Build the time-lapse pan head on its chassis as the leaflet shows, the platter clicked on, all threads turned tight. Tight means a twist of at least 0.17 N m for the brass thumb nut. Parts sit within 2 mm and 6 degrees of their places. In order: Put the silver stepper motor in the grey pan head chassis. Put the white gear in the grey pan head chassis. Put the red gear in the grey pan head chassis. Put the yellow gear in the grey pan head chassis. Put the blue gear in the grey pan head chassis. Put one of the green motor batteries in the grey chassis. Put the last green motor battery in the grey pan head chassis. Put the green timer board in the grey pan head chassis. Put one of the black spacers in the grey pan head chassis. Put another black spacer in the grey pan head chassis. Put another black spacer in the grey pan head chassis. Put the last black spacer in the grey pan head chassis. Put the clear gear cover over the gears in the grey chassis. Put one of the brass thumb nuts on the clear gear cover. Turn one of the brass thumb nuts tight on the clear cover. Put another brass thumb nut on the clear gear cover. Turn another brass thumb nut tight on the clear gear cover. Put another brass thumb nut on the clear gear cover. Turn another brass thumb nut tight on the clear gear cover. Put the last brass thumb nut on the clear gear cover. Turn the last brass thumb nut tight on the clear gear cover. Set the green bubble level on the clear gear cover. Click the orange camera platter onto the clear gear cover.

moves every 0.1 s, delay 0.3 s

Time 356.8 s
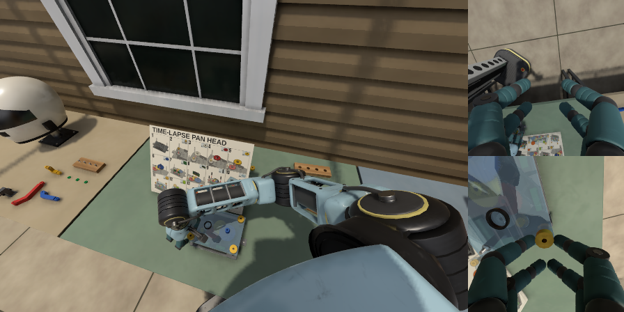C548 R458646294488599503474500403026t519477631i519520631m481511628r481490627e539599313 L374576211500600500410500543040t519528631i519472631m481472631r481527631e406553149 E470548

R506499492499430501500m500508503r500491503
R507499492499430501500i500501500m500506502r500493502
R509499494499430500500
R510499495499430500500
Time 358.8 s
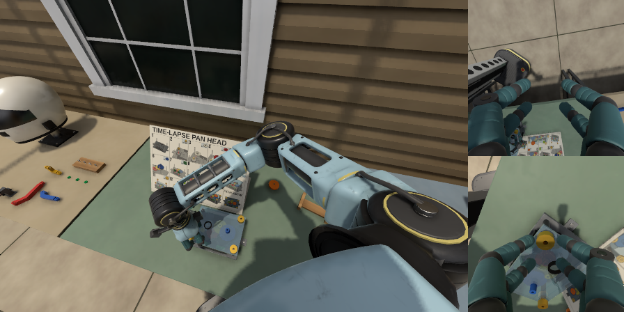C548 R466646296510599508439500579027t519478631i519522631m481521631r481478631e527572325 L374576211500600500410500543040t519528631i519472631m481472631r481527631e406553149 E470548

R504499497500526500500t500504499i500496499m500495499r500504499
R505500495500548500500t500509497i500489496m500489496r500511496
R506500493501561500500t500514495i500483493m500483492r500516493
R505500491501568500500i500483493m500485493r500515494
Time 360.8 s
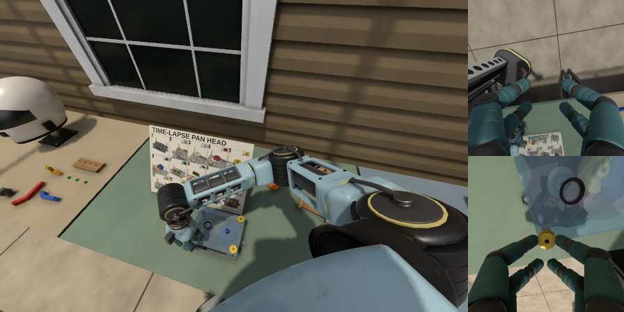C548 R460646290493599491577499436020t519483631i519519631m481511630r481487630e537591319 L374576211500600500410500543040t519528631i519472631m481472631r481527631e405553148 E470548

R500500509501570500500t500506498i500490497m500497499r500503499
R501499509501570500500
R503499508501565500500t500508497i500488496m500495498r500504498
R504499506501555500500
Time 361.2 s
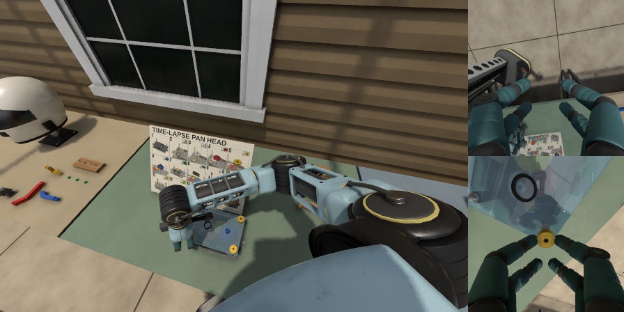C548 R458646293488599499507500400020t519482631i519518631m481510629r481488629e538596315 L374576211500600500410500543040t519528631i519472631m481472631r481527631e405553149 E470548

R503500504501540500500i500489496m500498499r500502499
R502500502501523500500
R501499500t500509497i500488495m500498499r500502499
Rt500510497i500487495m500497499r500503499
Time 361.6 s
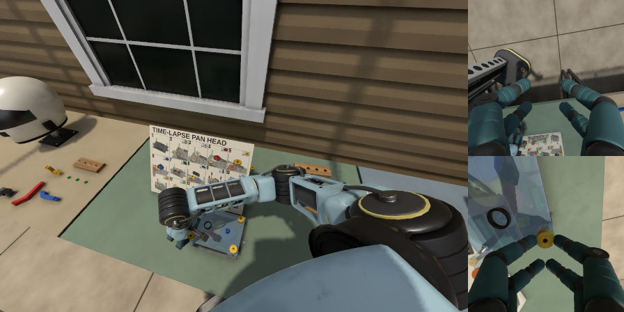C548 R459646296491599507439500420019t519482631i519517631m481506628r481491628e538601310 L374576211500600500410500543040t519528631i519472631m481472631r481527631e405553149 E470548

Rt500511496m500496498r500504498
Ri500486494
R500499499500497501500t500508498i500490496m500498499r500503499
R499500498500487501500t500503499i500496499m500499500r500501500
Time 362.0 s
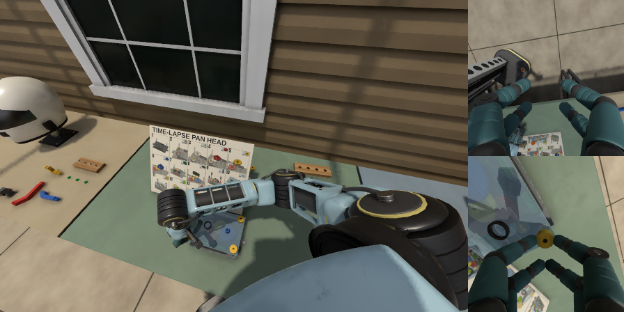C548 R460646297492599509429500430018t519482631i519516631m481506627r481492627e538602310 L374576211500600500410500543040t519528631i519472631m481472631r481527631e405553149 E470548

R498500496500473500500t500499500i500501500m500501500r500499500
R497501494500456500500t500497500i500503500m500504500r500496500
R498500492500442500500t500496500i500505500m500505500r500495500
R499500491499434501500
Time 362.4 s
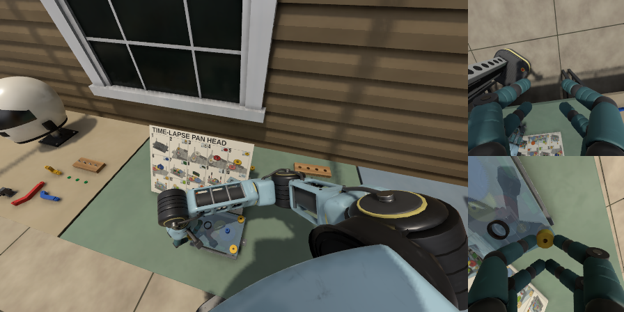C548 R459647296491599508434500425019t519481631i519517631m481506628r481492628e538601311 L374576211500600500410500543040t519528631i519472631m481472631r481527631e405553149 E470548

R501499490499431501500t500498500
R503499490499431501500t499500500m500508502r500495502
R505499491499430500500t500501500i500501500m500510503r500493503
R506499492499430500500m500510503r500492503
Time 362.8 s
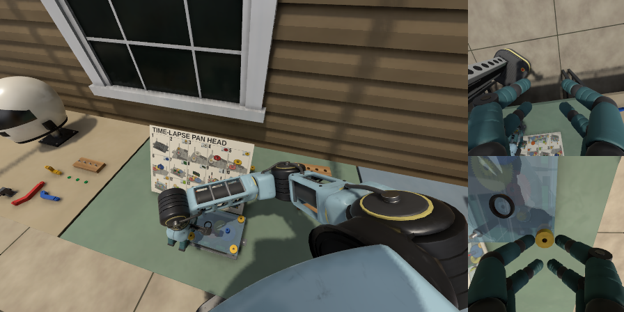C548 R458647294488599501494500400028t519477631i519521631m481510628r481487628e538596315 L374576211500600500410500543040t519528631i519472631m481472631r481527631e406553149 E470548

R508499493499430500500
R509499494499430501500m500504501r500496501
R511499496499430501500
R511499498499430501500
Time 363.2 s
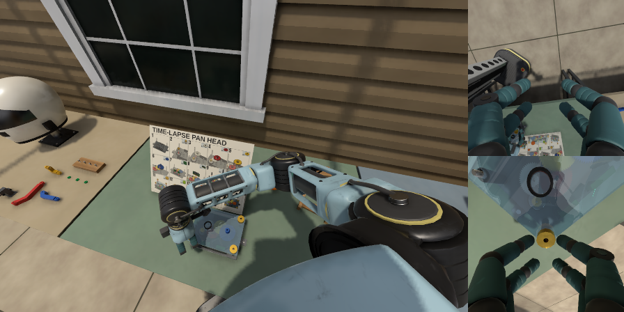C548 R460647290492599491575500434028t519478631i519522631m481520631r481480630e537590319 L374576211500600500410500543040t519528631i519472631m481472631r481527631e406553149 E470548

R511499500500430500500
R511500502500430500500
R510499504500429500500
R509499505499429500500
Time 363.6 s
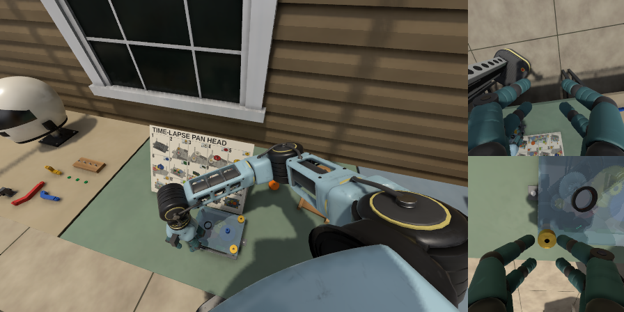C548 R463647289500599488600500500028t519478631i519522631m481522631r481478631e534585322 L374576211500600500410500543040t519528631i519472631m481472631r481527631e406553149 E470548

R508499507499430500500
R507500508499430500500
R505500509499430500500
R503499510499430500500
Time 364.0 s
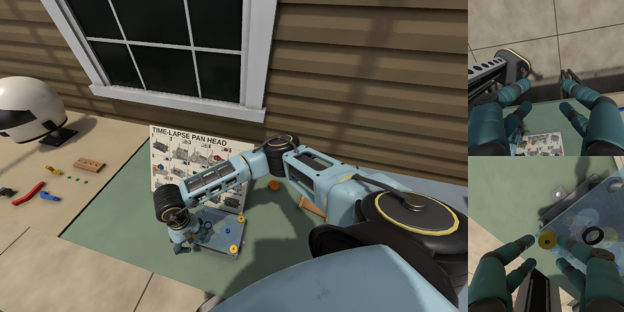C548 R466647291510599493561500579028t519478631i519522631m481522631r481478631e531580324 L374576211500600500410500543040t519528631i519472631m481472631r481527631e406553149 E470548

R500499510500430500500
R498499509500430500500
R497499508500431500500t500506500i500496500m500495500r500505500
R497499507499440500500
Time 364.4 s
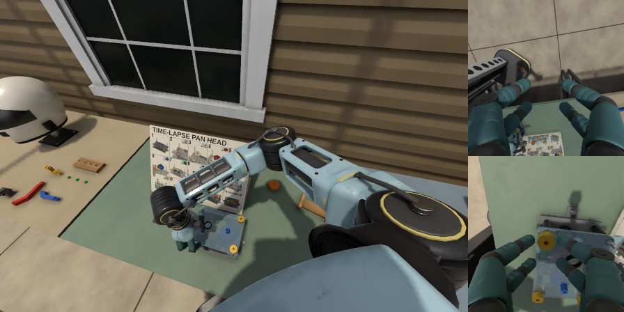C548 R467647294512599500494500600028t519478631i519522631m481522631r481478631e528574325 L374576211500600500410500543040t519528631i519472631m481472631r481527631e406553149 E470548

R497499505499454500500i500496500
R500500502500482500500t500502499i500499500m500499500r500501500
R502500499500511500500t500505498i500495498m500495498r500505498
R504500496500538500500t500510496i500488495m500488495r500512495
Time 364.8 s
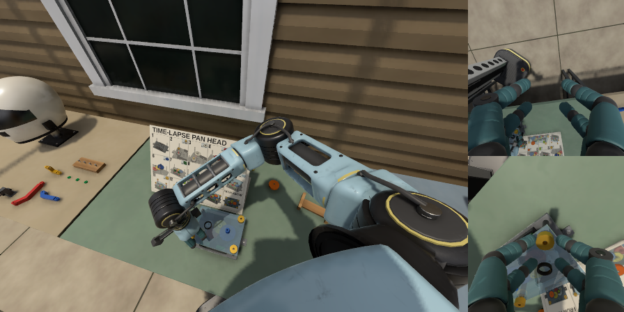C548 R466647297508599509423500564022t519481632i519519631m481518631r481482631e526570326 L374576211500600500410500543040t519528631i519472631m481472631r481527631e406553149 E470548

R505499494500556500500t500514495i500482493m500482493r500518493
R505499492501566500500m500486494r500514494
R504499490501569500500t500514494m500491496e508519496
R502499490501570500500t500514495e508519496
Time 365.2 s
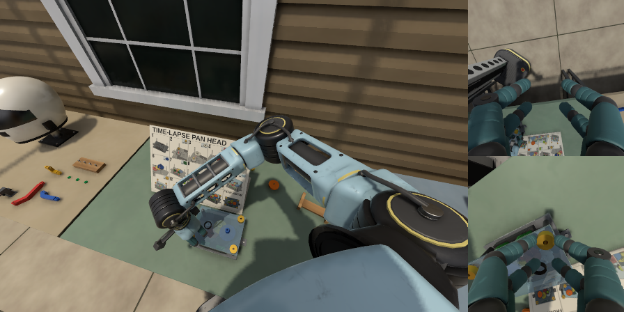C548 R466647296510599506444501583018t519482631i519517630m481508627r481492627e527572325 L374576211500600500410500543040t519528631i519472631m481472631r481527631e405553149 E470548

R500499490501570500500i500483493
R498499490501571500500
R496499491500571500500
R494499492500570500500
